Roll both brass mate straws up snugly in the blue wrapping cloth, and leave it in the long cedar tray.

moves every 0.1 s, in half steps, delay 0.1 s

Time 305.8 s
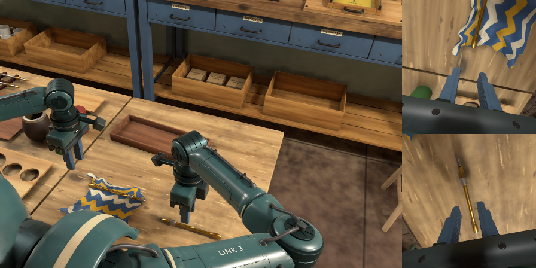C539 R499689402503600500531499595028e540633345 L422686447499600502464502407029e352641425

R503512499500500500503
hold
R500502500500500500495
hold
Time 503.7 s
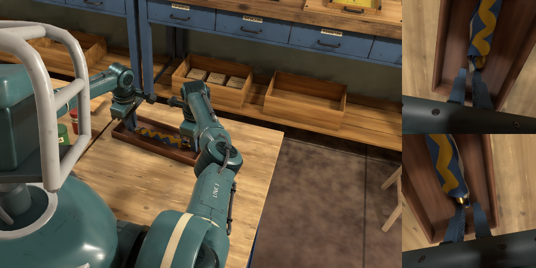C539 R503699477508599510541488590012e514643403 L451702507506598516455517412012e405641436

hold
R496500502 L504500498
R496500502 L504502498
L504502498
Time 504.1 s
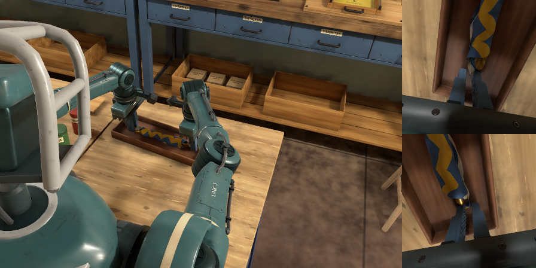C539 R503699477508599510541488590012e513643403 L452702506506598516455517412012e406641435

R497498501 L506500499
R496498502 L506500499
L504500498
R496500502 L504500498
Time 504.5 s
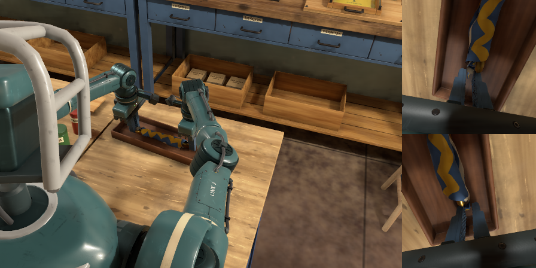C539 R502699477508599510541488590012e512643404 L453702506506598516455517412012e407641435

L504500498
R496502502 L506500499
L503500499
R497500501
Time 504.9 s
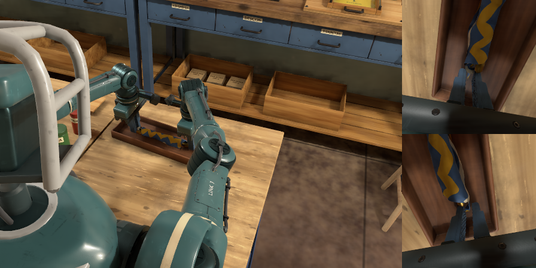C539 R501699478508599510541488590012e511642404 L454702506506598516455517412012e407641435

hold
hold
hold
hold
hold
